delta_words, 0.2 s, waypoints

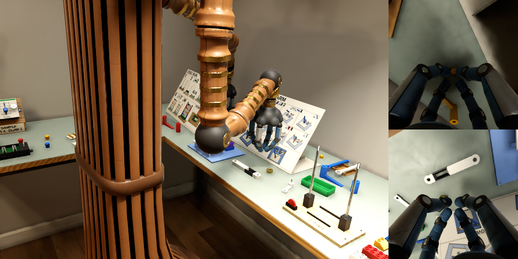R 306 546 1258, 0 100 1, 57 -1 82, 16, tips 0 -18 179, 18 0 179, 0 18 179, -18 0 179. L 202 608 1892, 0 100 0, -77 0 -63, 24, tips 0 22 179, 22 0 179, 0 -22 179, -22 0 179. Base. Camera 652, 1 36 93, 100 -4 0

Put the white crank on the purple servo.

R right 66 down 10 near 96 tipnear 1 ccw 31 close 1t500500500i500500500m500499499r500500500 L right 0 tipaway 0 open 1t500500500i500500500m500500500r500500500 B500500500
